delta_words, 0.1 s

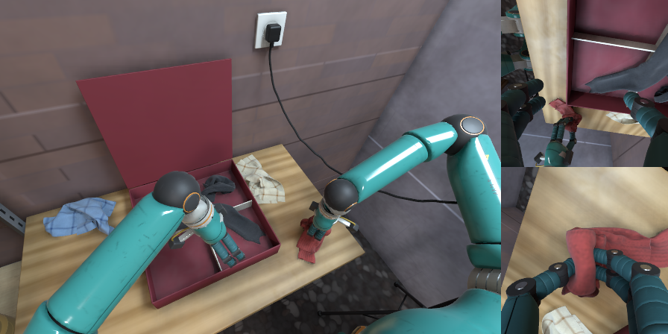R 260 664 352, 9 98 19, -47 21 -86, 11, tips 0 -15 144, 12 14 145, -12 14 146. L -14 550 250, 32 94 12, -50 6 86, 95, tips 0 56 146, 12 -55 146, -12 -55 147. Base. Camera 1447, 6 75 65, 100 -8 0

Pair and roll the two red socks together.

R up 7 away 1 tipaway 5 ccw 1 tipright 3 close 11t500504498i500497499m500496499 L right 0 open 1t500501500i500500500m500500500
